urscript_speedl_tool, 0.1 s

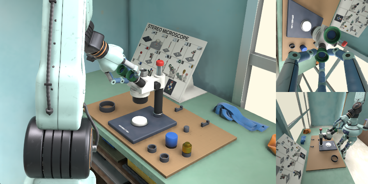R -23 439 1017, 58 70 41, 64 -71 29, 31, tips 0 -24 146, 20 12 145, -21 12 146. Base. Camera 701, 0 44 90, 100 -1 0

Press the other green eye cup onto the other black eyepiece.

speedl(in_tool([0.000, 0.000, 0.000, 0.00, 0.00, 0.00]), a=5)
rq_move(226)
set_thumb([0.000, 0.000, 0.000])
set_index([0.000, 0.000, 0.000])
set_middle([0.000, 0.000, 0.000])
set_base([0.000, 0.000, 0.00])
